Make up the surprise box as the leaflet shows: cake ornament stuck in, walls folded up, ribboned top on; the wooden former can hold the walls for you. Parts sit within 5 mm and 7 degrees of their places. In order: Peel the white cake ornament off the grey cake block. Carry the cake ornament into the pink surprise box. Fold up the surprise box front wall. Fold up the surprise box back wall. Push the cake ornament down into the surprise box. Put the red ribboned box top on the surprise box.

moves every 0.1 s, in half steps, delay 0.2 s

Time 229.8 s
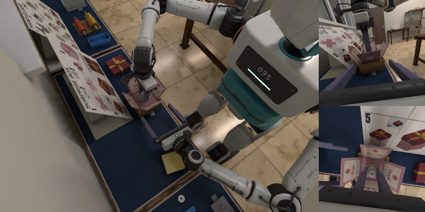C563 R491687350500600500445500584032e503619424 L504687331447523582584502554128e606662243

L495504503504496499500
L498502502
hold
hold
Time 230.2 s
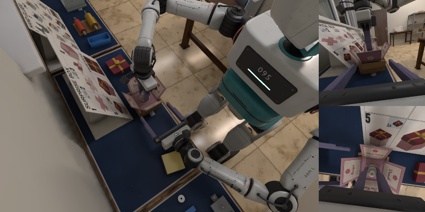C563 R491687350500600500445500584032e503619424 L503687332445521581583500556128e607664244

hold
hold
L496504499
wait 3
L495502503
R498520500 L490504508
R500520500 L485506513
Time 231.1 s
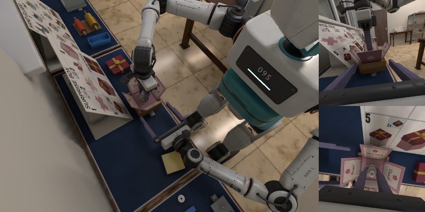C563 R491687350500600500445500584032e503619424 L502688332445521581583500556128e606664245

L482506519e478496510
L478508526e475496515
L475510532e473502523
L477512536e474506529
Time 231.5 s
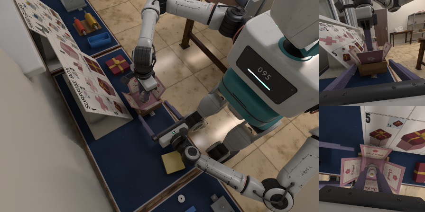C563 R491687350500600500445500584032e503619424 L499688336445521581583500556128e602664248

L477514536e473506531
L475512534e475504532
L475510532e475504532
L478508526e480504527
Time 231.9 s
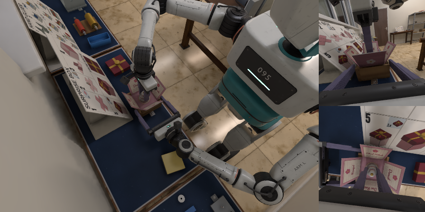C563 R491687350500600500445500584032e503619424 L495691343445521581583500556128e596666254

L481508523
L485506515
L490504510
L493502505
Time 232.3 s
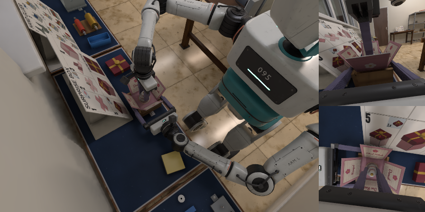C563 R491687350500600500445500584032e503619424 L490692349445521581583500556128e593666260

L495500503
L498494502
L498490500
L498488498
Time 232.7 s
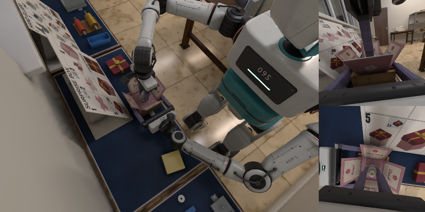C563 R491687350500600500445500584032e503619424 L489692350445521581583500556128e592666260

L498488498
L500484500
L500482500
R500520500 L498482500
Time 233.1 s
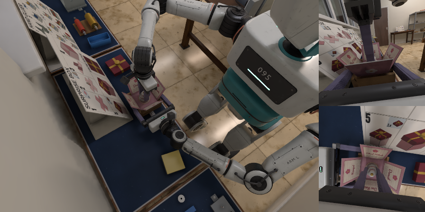C563 R491687350500600500445500584032e503619424 L490689350445521581583500556128e591664259

L498482500500500500490
L496484499500500500490
L496484499500500498485
L498486502
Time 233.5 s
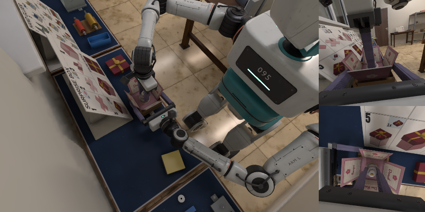C563 R491687350500600500445500584032e503619424 L490685350445521581583500556128e591661257

L498486502500500500490
L498490500500500500490
L498494500500500500490
L500496500500502500490
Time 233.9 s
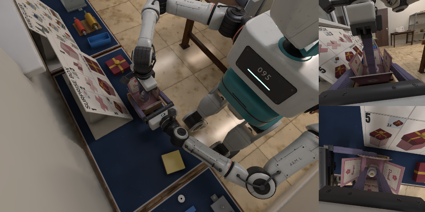C563 R491687350500600500445500584032e503619424 L489681350445521581583500556104e590659255

hold
L498500498500500500504
hold
L498500498500500500497
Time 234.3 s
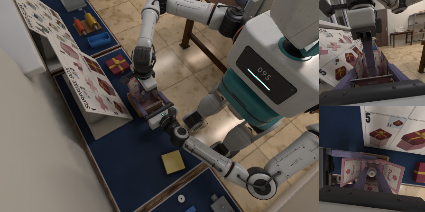C563 R491687350500600500445500584032e503619424 L490680350446521581583500556094e589658255

L498502500500500500495
L498502500500500498492
L498502500
hold
